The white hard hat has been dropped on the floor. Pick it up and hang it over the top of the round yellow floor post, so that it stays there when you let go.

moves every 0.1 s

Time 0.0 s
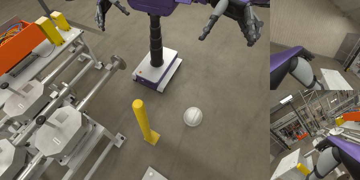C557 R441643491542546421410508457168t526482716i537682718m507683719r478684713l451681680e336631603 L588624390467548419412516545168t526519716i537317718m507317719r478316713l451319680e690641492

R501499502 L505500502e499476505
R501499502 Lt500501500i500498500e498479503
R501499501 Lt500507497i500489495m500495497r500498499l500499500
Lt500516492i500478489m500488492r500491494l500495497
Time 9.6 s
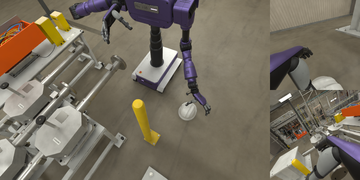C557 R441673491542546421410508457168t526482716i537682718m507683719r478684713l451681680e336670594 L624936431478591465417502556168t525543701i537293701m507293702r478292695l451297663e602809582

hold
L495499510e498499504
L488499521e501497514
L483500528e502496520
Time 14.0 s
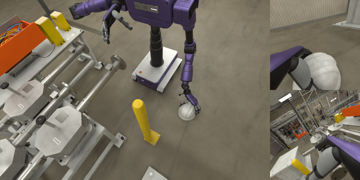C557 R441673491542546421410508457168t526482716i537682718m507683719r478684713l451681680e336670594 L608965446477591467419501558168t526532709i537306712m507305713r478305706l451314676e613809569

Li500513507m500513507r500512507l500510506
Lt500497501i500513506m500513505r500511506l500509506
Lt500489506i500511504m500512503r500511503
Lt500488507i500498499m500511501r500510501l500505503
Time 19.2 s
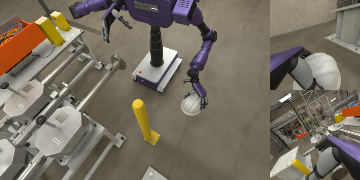C557 R441670491542546421410508457168t526482716i537682718m507683719r478684713l451681680e336668594 L605872426473591470428501569168t526522714i537319718m507319719r478326713l452333687e662783578

R501478502e497489507 L500478500e462507516
R501474502e498486508 L500473500e461504515
R501473502e498485508 L500472501e463501512
R501476502e497487507 L500476502e469497507
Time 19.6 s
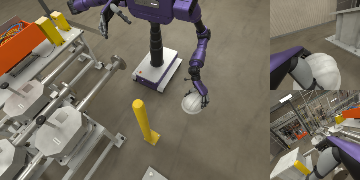C557 R441659491542546422410508457168t526482716i537682718m507683719r478684713l451681680e336658595 L604860426472591470428501569168t526522714i537319718m507319719r478326713l453333687e649783586

R501479502e497489507 L500480501e472495504
R501480501e497490507 L501480500t497484502i499518504e473494503
R501479502499500500500e497489507 L500478501e474493502
R501478502e497489507 L500477502e475492501
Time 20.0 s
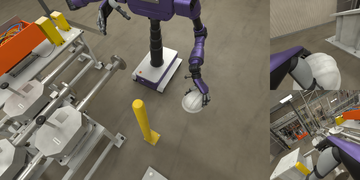C557 R441650491542546421410507457168t526482716i537682718m507683719r478684713l451681680e337649597 L604852426472591470428501569168t526522714i537320718m507319719r478326713l452333687e640778590

R501479502e497490506 L501478501e476491500
R501479501e497489506 L501479501e476490499
R501478501e497488506 L501477501e475490499
R501478502e497488506 L500477501e475490498
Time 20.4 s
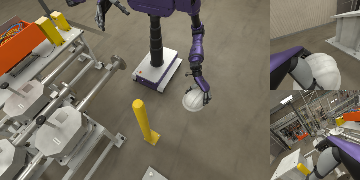C557 R441641491542545421410507457168t526482716i537682718m507683719r478684713l451681680e337641598 L605843426472591470428501569168t526522714i537320718m507319719r478326713l453333687e632772593

R501480502e497489506 L500478501e476490497
R501480501e497490505 L500480501e475490497
R501479501e497490505 L500479501e473490497
R501479502e497490505 L501479502t498485502i499517504m501513501e471489497
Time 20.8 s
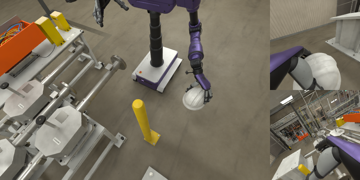C557 R441633491542545421410508457168t526482716i537682718m507683719r478684713l451681680e337632599 L605834426473591470428501569168t526522714i537320718m507319719r478326713l453333687e624766595

R501481502e497491505 L501480502e469489497
R501485501e497494505 L501484501e467489495
R501491501e496500504 L501490501e466494495
R501496501500500500500 Le471502494
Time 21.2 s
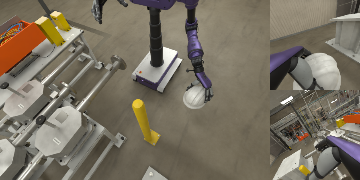C557 R441628491542546421410507457168t526482716i537682718m507683719r478684713l451681680e337626600 L605829426472591470428501569168t526522714i537320718m507320719r478327713l453333687e613760597

hold
hold
hold
hold
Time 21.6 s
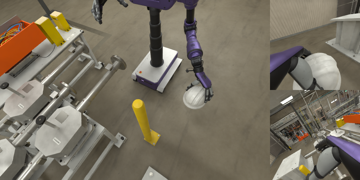C557 R441628491542546421410507457168t526482716i537682718m507683719r478684713l451681680e337626600 L605829427473591470427501569168t526523714i537321719m507320719r478327713l452333687e610761597

R503506497 L494488495500501500500e513501483
R506515492501500501500 L487477488500502500500e533499473
R509522487 L481467481500503499500e535500463
R510527484501499501500 L477462478501505500500
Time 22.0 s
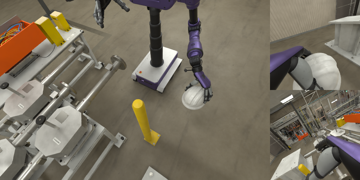C557 R443635486541547422410507456168t526482716i537682718m507683719r478684713l451681680e339629597 L599820421474591469429503570168t525523714i537321719m507320719r478327713l452333687e620760592

R511530482502499502500 L474457476501507501500
R511533481502499502500 L473454476501508501500
R513533481502499502500 L473454477500508501500e507503450
R512534481502499503500 L473454477500508501500t500484503m500512502
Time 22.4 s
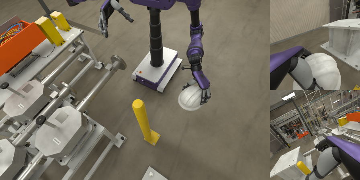C557 R447649478541551424411505455168t526482716i537682718m507683719r478684713l451681680e343636591 L588804412471592472435502576168t525523714i537321719m507320719r478327713l452333687e623761576

R512534481502499503500 L473453478500508501500
R512534480503500503500 L472452479500509501500
R512534480503500503500 L473453480500509500500e500497445
R513533480502499503500 L473452480500509501500e499495444
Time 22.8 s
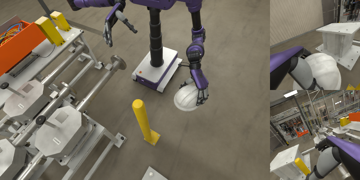C557 R453666468539556427412502453168t526482716i537682718m507683719r478684713l451681680e348642584 L575782402469592477445502583168t526523714i537321719m507320720r478327713l452333687e624761558

R512533480502499502500 L473452481500509501500e496494444
R511534481503499502500 L472451482500509501500e493493444
R512533481503499503500 L473451483499508501500e490491444
R512533480503499503500 L473451483499508501500
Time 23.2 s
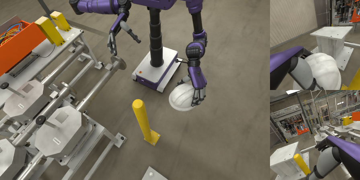C557 R457680459539560430412500452168t526482716i537682718m507683719r478684713l451681680e354647578 L564765395466592480454502589168t526523714i537321719m507320720r478327713l452333687e623758537

R513533480503499503500 L473451484500508501500
R511533480502499503500 L473451485500508501500
R511533481502499503500 L473451486499508501500
R512533481502499503500 L473450487499507501500
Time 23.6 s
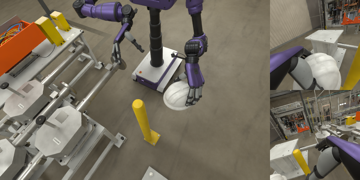C557 R461695450537565434414498449168t526482716i537682718m507683719r478684713l451681680e360653572 L551745388465592484464502593168t526523714i537321719m507320720r478327713l452333687e617753516

R512532481502500503500 L473449488499506501500e480478448
R511531482501500502500 L473450488499506501500
R510528484501500502500 L473450489500506501500
R509526486501499502500 L473449490500505502500
